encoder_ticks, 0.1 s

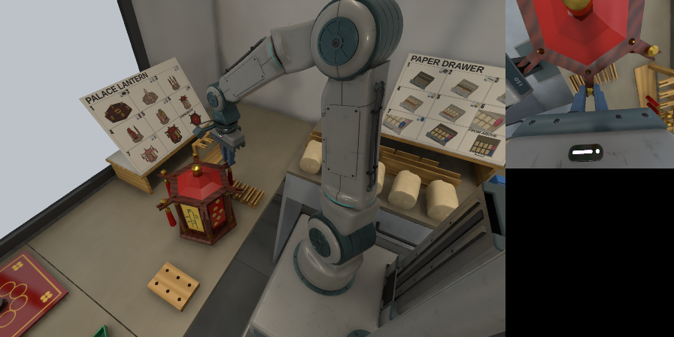R joints 33 10 17 119 -4 51 -88, 439 -119 1016, 0 1 -100, 96 -28 0, 14. Torso joints 514. Base. Camera 101 339 1525, 34 -63 -70, -87 -49 1
2429,2165,2246,3407,2008,2625,1047,14,514,0,0,2048

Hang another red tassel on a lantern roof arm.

2429,2165,2246,3408,2008,2625,1047,29,513,0,0,2048
